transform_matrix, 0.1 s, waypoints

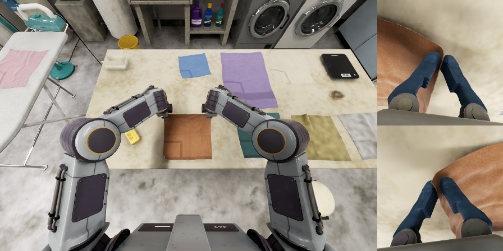R 505 -105 894, 9 0 -100, -100 -1 -9, 1. L 503 121 894, 9 1 -100, 100 0 9, 2. Base. Head 0 69. Camera 216 0 1479, 36 0 -93, 0 -100 0
right matrix: 0.005 -0.996 0.089 0.505 -1.000 -0.005 0.000 -0.105 0.000 -0.089 -0.996 0.894; gripper: 0.001
left matrix: -0.004 0.996 0.085 0.503 1.000 0.003 0.006 0.121 0.006 0.085 -0.996 0.894; gripper: 0.002
base: 0.000 0.000 0.000
head: 0.002 1.200

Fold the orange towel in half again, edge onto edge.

right matrix: 0.005 -0.996 0.090 0.503 -1.000 -0.005 0.001 -0.105 0.000 -0.090 -0.996 0.894; gripper: 0.000
left matrix: -0.003 0.996 0.093 0.502 1.000 0.003 0.006 0.121 0.006 0.093 -0.996 0.894; gripper: 0.000
base: 0.055 0.001 0.001
head: 0.018 1.200
